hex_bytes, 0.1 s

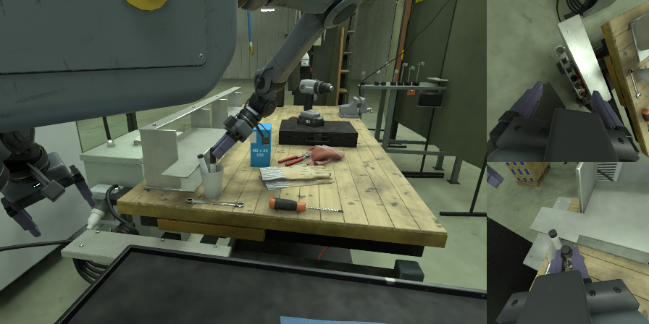R -84 282 862, -69 67 -29, -31 9 95, 19. L -356 289 511, 1 91 42, 76 -28 59, 94. Base. Camera 412, 0 34 94, 100 1 0

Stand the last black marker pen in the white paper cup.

7FB7FF802800800800A3F800800800800800800000800800800
